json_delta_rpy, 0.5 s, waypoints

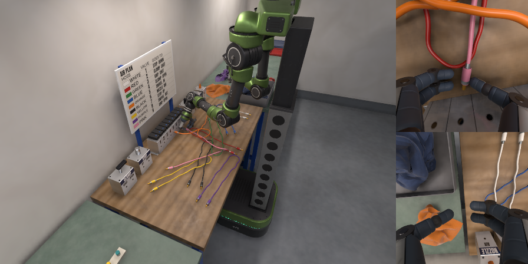R 299 -422 173, -10 0 -99, 0 100 0, 26, tips 0 -22 130, 12 21 131, -12 21 131. L 470 77 1, 4 -1 -100, 33 94 1, 25, tips 0 21 129, 12 -21 131, -12 -21 131. Base. Camera -145 1180 969, 34 -71 -62, -91 -41 -3

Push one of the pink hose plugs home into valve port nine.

{"right": {"position": {"x": 0.8, "y": -0.1, "z": 0.0}, "thumb": {"thumb_x": 0.0, "thumb_y": -0.1, "thumb_z": 0.3}, "index": {"index_x": 0.0, "index_y": 0.6, "index_z": 0.0}, "middle": {"middle_x": 0.0, "middle_y": 0.6, "middle_z": 0.0}}, "left": {"position": {"x": -5.8, "y": 5.1, "z": -4.2}, "rotation": {"roll": -0.3, "pitch": 0.0, "yaw": 0.0}, "grip": 0.24, "thumb": {"thumb_x": 0.0, "thumb_y": 5.3, "thumb_z": 3.2}, "index": {"index_x": 0.0, "index_y": 0.8, "index_z": 0.1}, "middle": {"middle_x": 0.0, "middle_y": -0.3, "middle_z": 0.1}}, "base": {"forward": 0.1, "left": 0.0, "turn_left": 0.0}}
